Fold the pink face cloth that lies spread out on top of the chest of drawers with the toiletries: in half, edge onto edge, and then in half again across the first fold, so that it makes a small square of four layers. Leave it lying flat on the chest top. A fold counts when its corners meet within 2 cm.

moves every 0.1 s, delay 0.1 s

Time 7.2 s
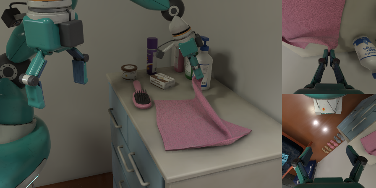C525 R467551360500600500546500589096e397496343 L548587473543590500500500600005e458509469

L466529513
L474525509
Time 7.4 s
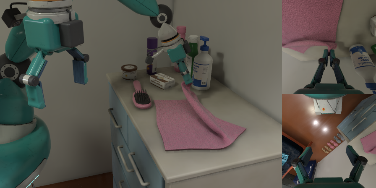C525 R467551360500600500546500589096e397496343 L540593476542591500500500600005e453506471

L482518506
L491510503
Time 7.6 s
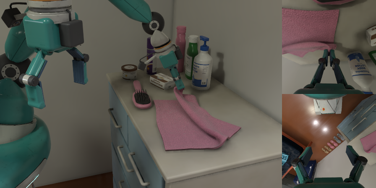C525 R467551360500600500546500589096e397496343 L535599478542591500500500600005e451506473

hold
L499499500
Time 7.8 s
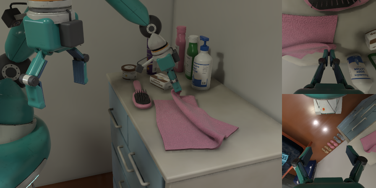C525 R467551360500600500546500589096e397496343 L534601478542591500500500600005e451506473

hold
L498500500500499500500
L490507503500498500500
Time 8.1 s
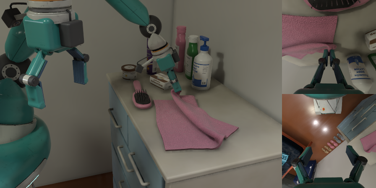C525 R467551360500600500546500589096e397496343 L534600478542591500500500600005e451506473

L480514506500496500500
L481516506500496500500
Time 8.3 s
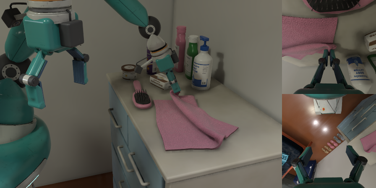C525 R467552359500600500546500589096e397496343 L532602479542591501498500600005e451506474

L489514504500496500500
L496508501
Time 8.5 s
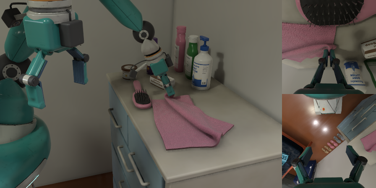C525 R467551360500600500546500589096e397496343 L528606480542591502495500600005e450505474

hold
hold
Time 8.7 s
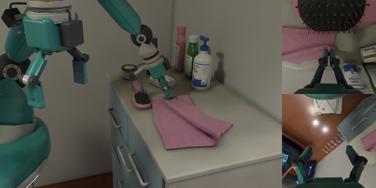C525 R467552360500600500546500589096e397496343 L527608480542591503493500600004e450506475

L499499501500500500519
hold
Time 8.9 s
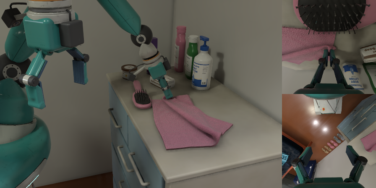C525 R467551360500600500546500589096e397496343 L527608480542591503493500600004e450506475

L500499500
hold
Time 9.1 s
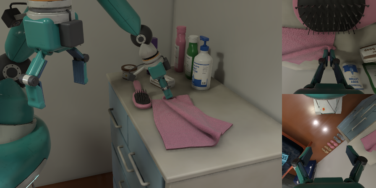C525 R467551360500600500546500589096e397496343 L527608481542591503493500600007e450506475

hold
hold
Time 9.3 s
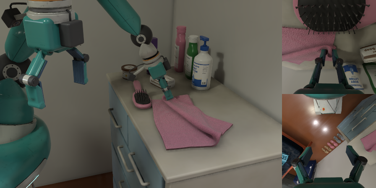C525 R467551360500600500546500589096e397496343 L527608480542591503493500600023e450506475

L500498500
L502489498
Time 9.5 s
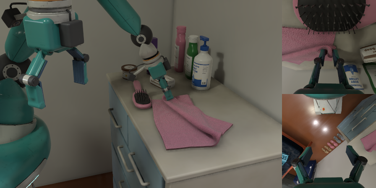C525 R467551360500600500546500589096e397496343 L527608480542591503493500600024e450506475

L505478494
L513473484500500501500
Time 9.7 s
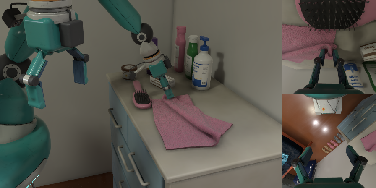C525 R467551360500600500546500589096e397496343 L528604479542591503493500600024e449504474

L521474474499500502500
L527480468499500502500
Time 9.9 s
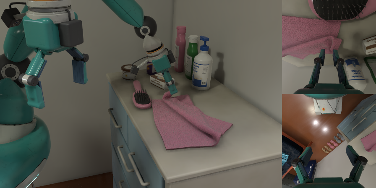C525 R466551360500600500546500589096e397496343 L531599475541591503493500600024e449504473

L529487465500500502500
L530493464500500502500
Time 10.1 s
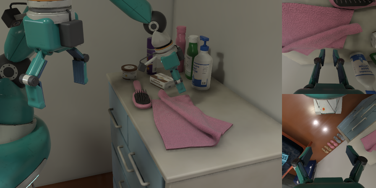C525 R467552360500600500546500589096e397496343 L537596468539592503493500600024e451504470

L530496464500500502500
L530499464
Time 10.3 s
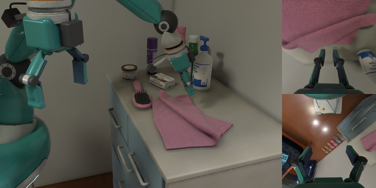C525 R467551360500600500546500589096e397496343 L544595460538593503493500600024e457507467

L530501464499500501500
L530503464499500501500
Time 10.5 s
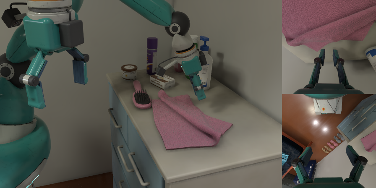C525 R467552360500600500546500589096e397496343 L550595452536593503493500600024e463510463

L530505465500500501500
L524506472500500501500
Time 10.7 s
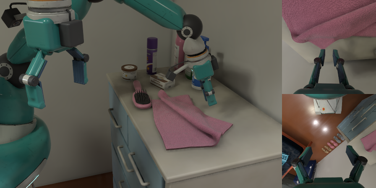C525 R467551360500600500546500589096e397496343 L557596444535594503493500600024e469515458

L516505481
L507502491
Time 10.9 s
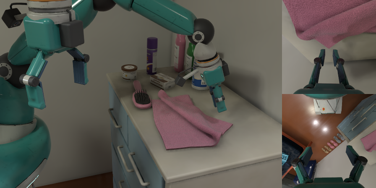C525 R467552359500600500546500589096e397496343 L562598438534594503493500600024e474520453

L502499497500500500500
hold
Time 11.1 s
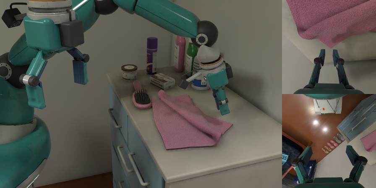C525 R467551360500600500546500589096e397496343 L563598436534594503493500600024e476522452

hold
L504509504500499500518
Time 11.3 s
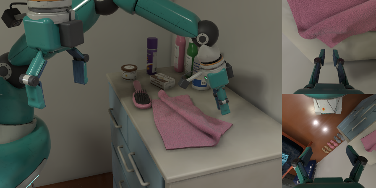C525 R467552360500600500546500589096e397496343 L563598436534594503493500600024e476522451

L509520508500497500500
L510527508500496500500
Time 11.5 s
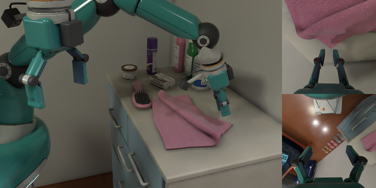C525 R466551359500600500546500589096e397496343 L564601437534594503491500600028e477523451

L507526506500497499500
L503518503500498499500
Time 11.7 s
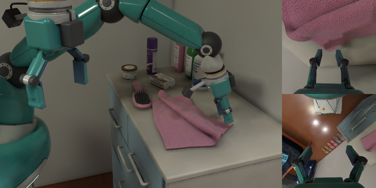C525 R467552360500600500546500589096e397496343 L567607439533594504488500599042e480527451

L501509501
L500503501
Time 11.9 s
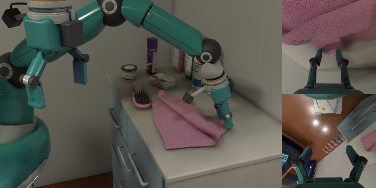C525 R467551360500600500546500589096e397496343 L567611439534594505487500599042e482530451

hold
hold
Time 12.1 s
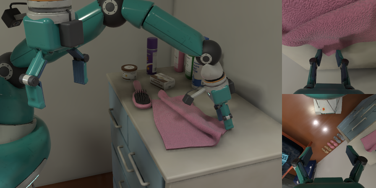C525 R467551359500600500546500589096e397496343 L567611439534594505487500599042e482530451

hold
L499500500500500500490
L499500500500500500490
